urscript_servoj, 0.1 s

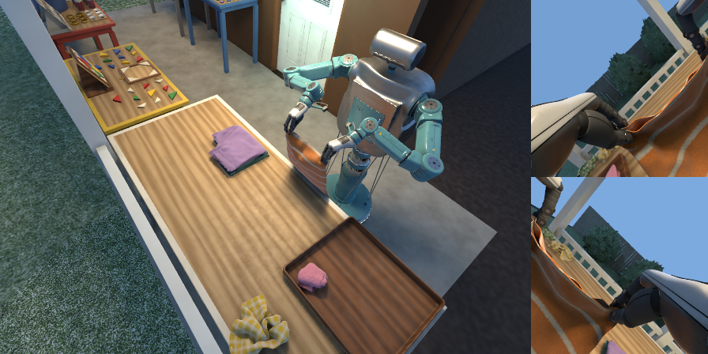R joints 79 38 -66 119 28 -81 64, 563 -108 1110, 41 6 -91, 90 14 41, 0, tips 14 39 125, 22 50 126, 3 50 126. L joints 80 41 -67 121 28 -80 65, 561 124 1111, 42 -6 -91, -90 13 -42, 0, tips 19 -39 126, 26 -51 126, 4 -47 126. Torso joints 328. Base. Camera 1275 599 1970, -40 -49 -77, -80 60 4
servoj([1.3820, 0.6555, -1.1589, 2.0736, 0.4891, -1.4119, 1.1141]) # right
rq_move(255) # right
set_thumb([0.014, 0.039, 0.125]) # right
set_index([0.022, 0.050, 0.126]) # right
set_middle([0.003, 0.050, 0.126]) # right
servoj([1.3900, 0.7130, -1.1695, 2.1063, 0.4959, -1.3918, 1.1321]) # left
rq_move(255) # left
set_thumb([0.019, -0.039, 0.126]) # left
set_index([0.026, -0.051, 0.126]) # left
set_middle([0.004, -0.047, 0.126]) # left
set_torso([0.328])
set_base([0.000, 0.000, 0.0000])

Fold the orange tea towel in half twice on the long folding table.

servoj([1.3389, 0.6434, -1.1767, 2.0013, 0.3990, -1.3143, 1.1126]) # right
set_thumb([0.017, 0.066, 0.114]) # right
set_index([0.019, 0.033, 0.118]) # right
set_middle([0.005, 0.039, 0.120]) # right
servoj([1.3444, 0.7010, -1.1865, 2.0345, 0.4031, -1.2952, 1.1317]) # left
set_thumb([0.018, -0.067, 0.113]) # left
set_index([0.020, -0.035, 0.118]) # left
set_middle([0.005, -0.039, 0.120]) # left
